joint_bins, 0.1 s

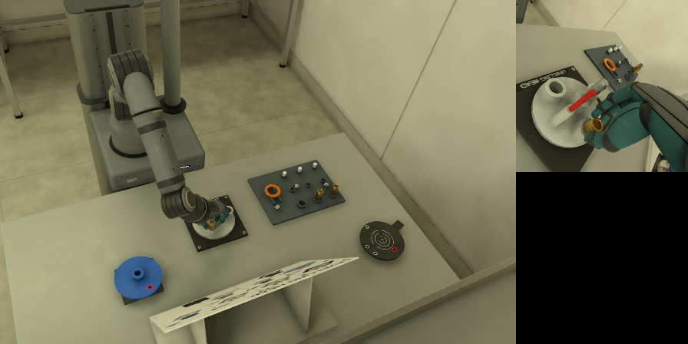R joints 10 29 13 103 36 62 -120, 430 110 60, -3 2 -100, -19 98 2, 18, tips 13 23 105, 20 55 106, 5 53 105. Torso joints 539. Base. Camera 1074 -185 1085, -56 36 -75, 42 90 12

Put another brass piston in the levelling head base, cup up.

128 128 128 128 128 128 128 86 128 128 128 128 128 128 128 128 128 128 128 128 128
